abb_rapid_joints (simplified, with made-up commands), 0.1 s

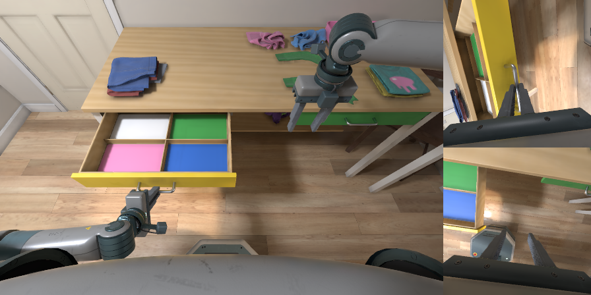R joints 96 51 -98 124 91 -85 72, 496 -244 908, 0 0 -100, 1 -100 0, 60. L joints 15 56 -82 142 -24 -83 -2, 372 239 685, 71 -2 -71, -71 0 -71, 12. Torso joints 654. Base. Head 0 57. Camera 125 -1 1366, 54 0 -84, 0 -100 0
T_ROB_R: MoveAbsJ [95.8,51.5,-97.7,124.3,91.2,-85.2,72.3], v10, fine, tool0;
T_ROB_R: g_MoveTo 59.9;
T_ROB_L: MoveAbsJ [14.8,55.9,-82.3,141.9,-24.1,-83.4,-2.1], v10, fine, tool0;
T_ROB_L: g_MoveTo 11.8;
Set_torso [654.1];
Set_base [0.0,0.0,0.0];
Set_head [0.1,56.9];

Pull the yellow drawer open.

T_ROB_R: MoveAbsJ [95.9,51.5,-97.7,124.4,91.1,-85.2,72.4], v10, fine, tool0;
T_ROB_L: MoveAbsJ [13.7,55.8,-83.0,142.6,-25.8,-85.3,-3.0], v50, fine, tool0;
T_ROB_L: g_MoveTo 0.0;
Set_base [0.0,-0.1,0.0];
